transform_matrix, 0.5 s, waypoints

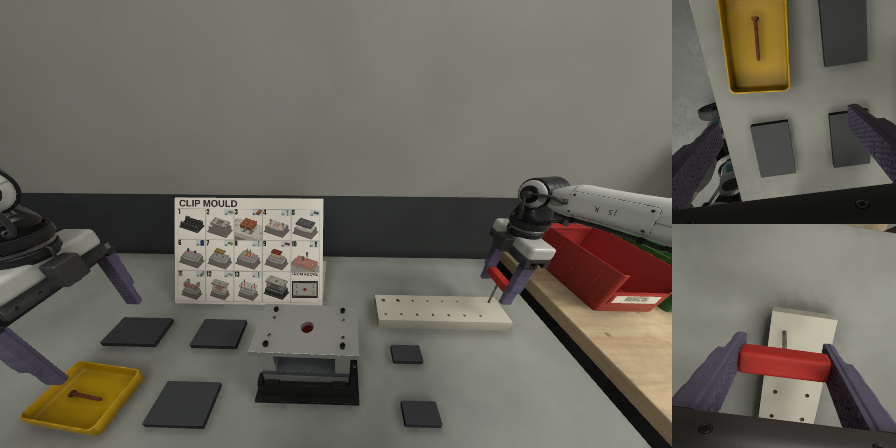R 568 -417 92, 0 0 -100, -100 4 0, 75. L 395 397 177, 0 0 -100, 100 -4 0, 128. Base. Camera 160 -1 526, 86 -1 -51, -1 -100 0
right matrix: -0.036 -0.999 -0.004 0.568 -0.999 0.036 -0.002 -0.417 0.002 0.004 -1.000 0.092; gripper: 0.075
left matrix: 0.039 0.999 0.004 0.395 0.999 -0.039 -0.002 0.397 -0.002 0.004 -1.000 0.177; gripper: 0.128
base: 0.000 0.000 0.000

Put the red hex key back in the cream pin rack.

right matrix: -0.045 -0.999 0.003 0.568 -0.999 0.045 0.003 -0.416 -0.003 -0.002 -1.000 0.093; gripper: 0.097
left matrix: 0.040 0.999 -0.002 0.395 0.999 -0.040 -0.001 0.397 -0.001 -0.002 -1.000 0.177
